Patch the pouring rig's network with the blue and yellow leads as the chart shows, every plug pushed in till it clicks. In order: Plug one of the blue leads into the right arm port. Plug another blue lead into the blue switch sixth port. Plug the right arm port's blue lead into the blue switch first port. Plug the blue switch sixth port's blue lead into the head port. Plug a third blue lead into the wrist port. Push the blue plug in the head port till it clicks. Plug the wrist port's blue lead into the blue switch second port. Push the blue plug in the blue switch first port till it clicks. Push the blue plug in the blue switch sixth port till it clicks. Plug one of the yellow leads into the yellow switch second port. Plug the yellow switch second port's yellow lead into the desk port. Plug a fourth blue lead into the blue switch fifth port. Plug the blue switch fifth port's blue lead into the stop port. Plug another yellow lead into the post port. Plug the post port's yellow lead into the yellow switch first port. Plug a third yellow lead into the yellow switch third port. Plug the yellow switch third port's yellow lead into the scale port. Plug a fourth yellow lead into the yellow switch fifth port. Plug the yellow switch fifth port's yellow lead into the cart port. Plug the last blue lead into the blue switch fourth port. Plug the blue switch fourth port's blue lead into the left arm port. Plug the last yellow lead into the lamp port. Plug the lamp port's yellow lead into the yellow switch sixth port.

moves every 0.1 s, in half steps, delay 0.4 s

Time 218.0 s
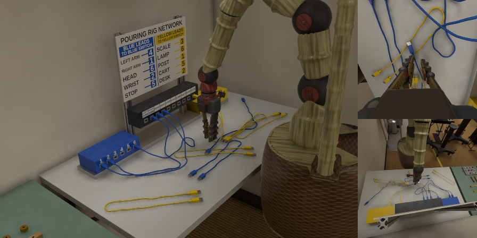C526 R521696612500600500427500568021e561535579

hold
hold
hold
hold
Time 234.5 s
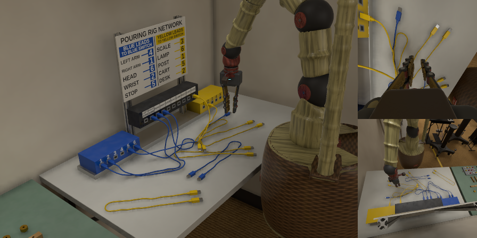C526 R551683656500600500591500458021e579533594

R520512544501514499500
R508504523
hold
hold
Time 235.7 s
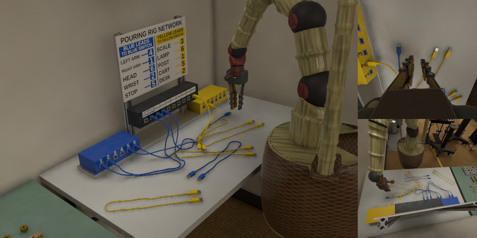C526 R560690677500600500579500438021e582543610

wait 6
R494500508500504500500
R485504519500508500500
R475512529500510500500
R472518532500510500500
R471524533501510501500
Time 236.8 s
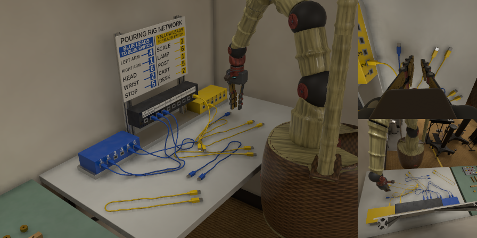C526 R560690677500600500579500438021e582543610

R471526533501510501500
R471530530501508501500
R474530528503506500500
R481528518
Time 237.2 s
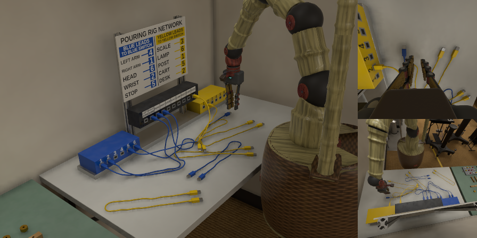C526 R555692682501600500575499434021e580548614

R488520508
R496508501
R499500499
hold
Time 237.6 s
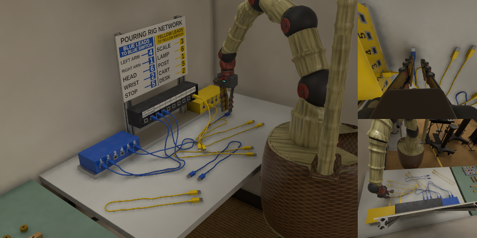C526 R549699689500600500571500429021e576556620

R501496499500500500500
R501496499
hold
hold
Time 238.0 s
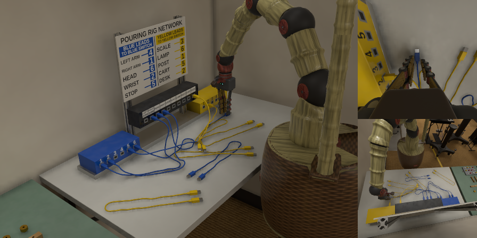C526 R548702691500600501570500429021e574559621

hold
hold
R500494494
Re495500513
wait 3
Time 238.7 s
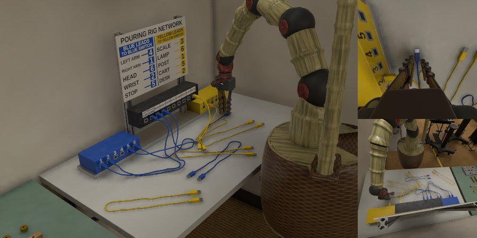C526 R548702691500600500570500429021e574559621

hold
hold
hold
hold
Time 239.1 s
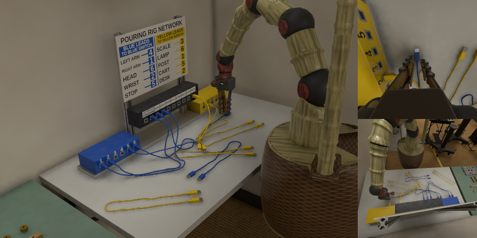C526 R547702691500600500570500429021e574558621

hold
R501500499500502500500
R501504499
R501506499
R500508500
R501510499
R500510497
R502506496
R502502496
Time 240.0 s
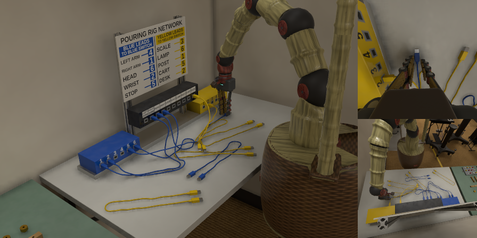C526 R547704691501600500570500428021e574559622

R502500496
hold
R500498497500500500487
hold
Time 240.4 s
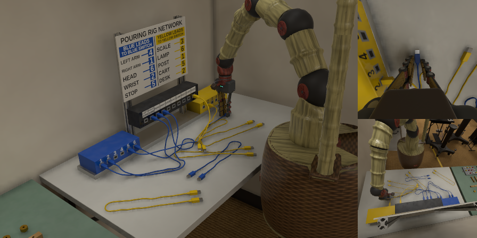C526 R547706691501600500570500428021e574561623

hold
hold
hold
hold
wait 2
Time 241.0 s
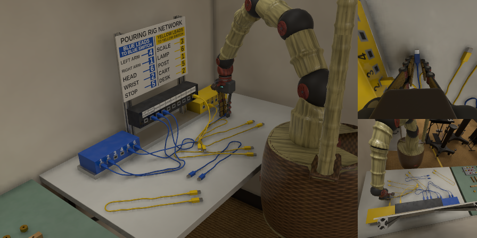C526 R547706691501600500570500428021e574561623

hold
hold
hold
hold
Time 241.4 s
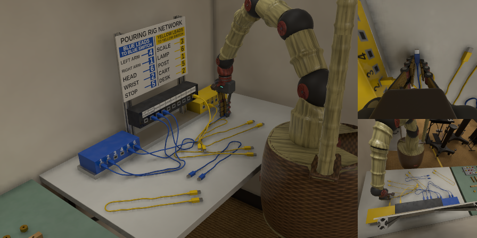C526 R547706691500600500570500428014e573561623

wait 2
R502480496500498500500
R502462490500494500500
R503444480501490501500
R504440466500484500500
R506446451500480500500
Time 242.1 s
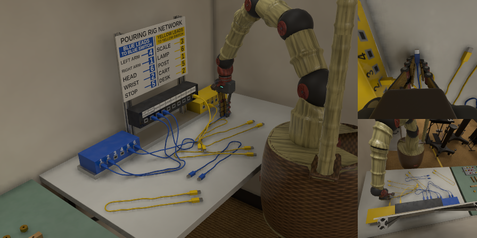C526 R547706691501600500570500428014e573561623

R504456441499478499500
R504464435499478499500
R502468432497478500500
R498472431499478501500
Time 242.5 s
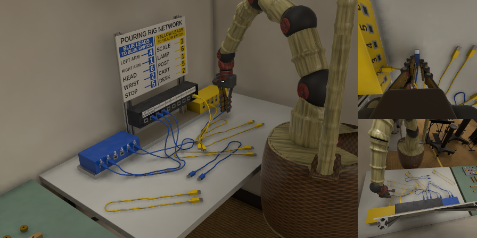C526 R548696686500600501576500435014e575553618

R490472432499476501500
R482470434499474499500
R478472436499472499500
R473476437499472499500
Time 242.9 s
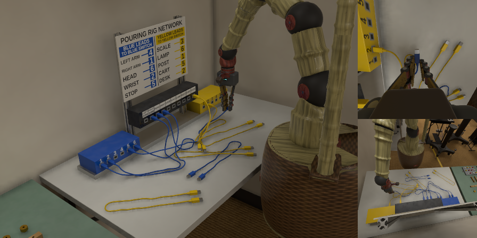C526 R549690675500600501584500446014e576544609

R473478437499472501500
R472476436499470501500
R472476433499470501500
R472478433500468500500
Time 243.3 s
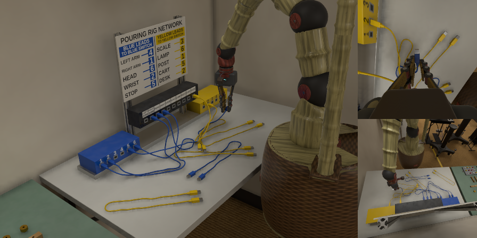C526 R545685660501600501593500464014e576537600

R471482434499468501500
R469482436497464500500
R466482438497464500500
R459482442500462500500
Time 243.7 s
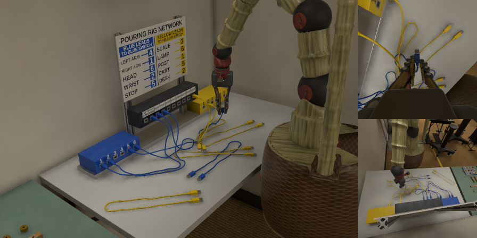C526 R539681647500600501599500485014e575531591

R453482448499462501500
R447484453499462501500
R444486462499464501500
R440488472500462500500
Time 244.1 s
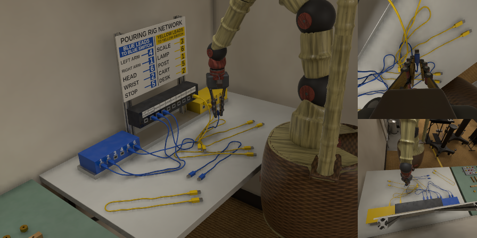C526 R532677635500600501600500510014e573528583

R440488483499462501500
R439488500499462501500
R440490515499464501500
R440492527499466501500
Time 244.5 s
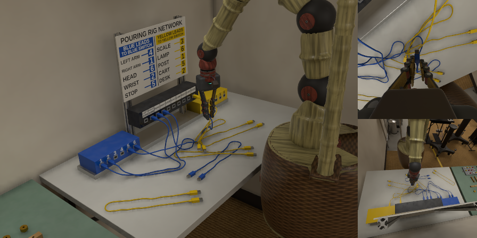C526 R521675626500600501593500536014e570526577

R438494531501470501500
R437494532501474501500
R438496531501478501500
R441496534501484501500
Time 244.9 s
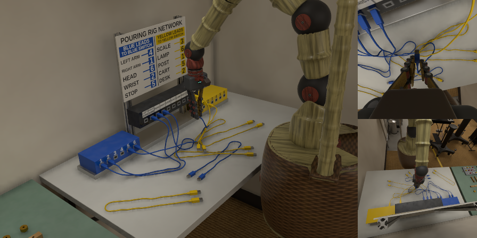C526 R508673626500600500581500559014e563528577

R444496537501488501500
R457498530500492503500
R470498523
R487496512501498501500
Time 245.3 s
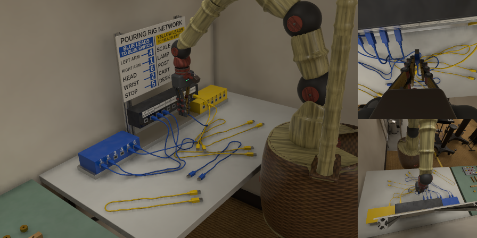C526 R495673633500600500569500573014e556534581

hold
hold
hold
hold
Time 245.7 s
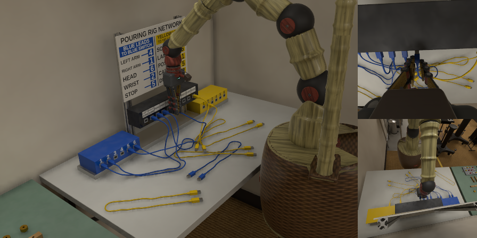C526 R486673639500600500565500576014e550538585

hold
hold
R501498499
hold
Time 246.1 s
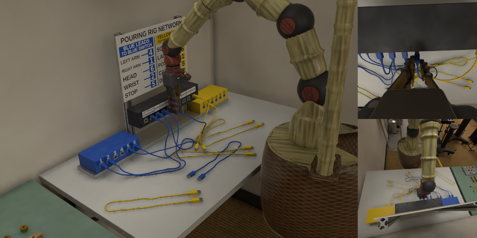C526 R486673639500600500565500576014e550539586

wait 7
R500496503
R500496506
R498496504
R499496501
R497496503
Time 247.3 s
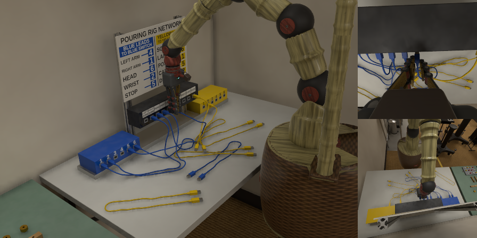C526 R486673639500600500565500576014e550539586

R496496504
R496496504
R497496506
R496496507
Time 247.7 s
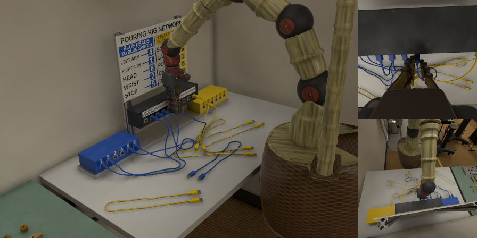C526 R485673640500600500565500576014e550539586

R494496506
R496496504
R496498504
hold
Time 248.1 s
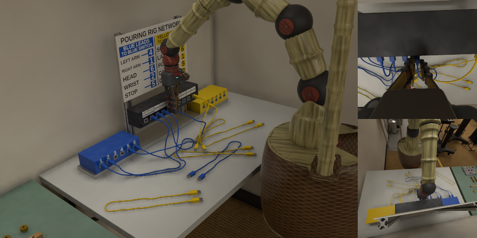C526 R484673641500600500565500576014e549540587

hold
R496498507
R493498507
R490498510503500503500
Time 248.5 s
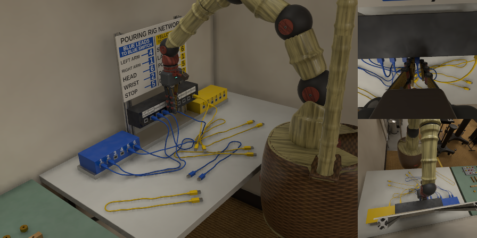C526 R484673641500600500565500576014e548541587

R488498511
R490498512
R488498514503500503500
R485498514504500504500
R484498515
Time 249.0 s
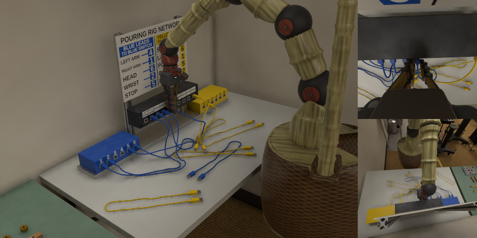C526 R483673642500600500565500576014e548541588

hold
hold
R491496511
R496496507503500506500
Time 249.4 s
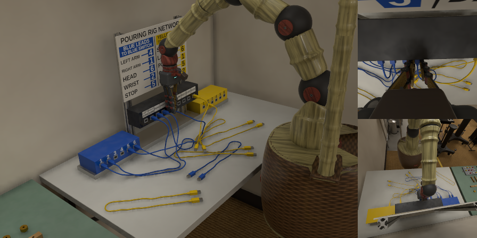C526 R483673642500600500564500576014e547542588

R501496501501500504500
R506494497501500501500
hold
R506494497
